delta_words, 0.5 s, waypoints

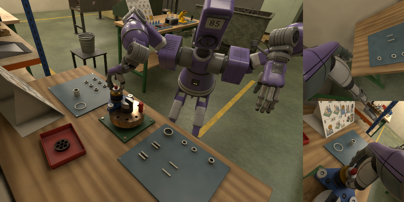R -129 455 687, 0 100 0, -86 0 51, 36, tips 15 22 124, 24 72 126, 6 72 126, -10 41 62. L 417 348 516, 0 100 0, 34 0 94, 96, tips 15 12 123, 21 -106 124, 4 -106 125, -13 -107 122. Base. Camera 604, 5 60 80, 100 -8 0

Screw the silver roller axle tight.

R left 1 ccw 51 open 1t500499500i500500500m500500500r500500504 L right 0 B500500500
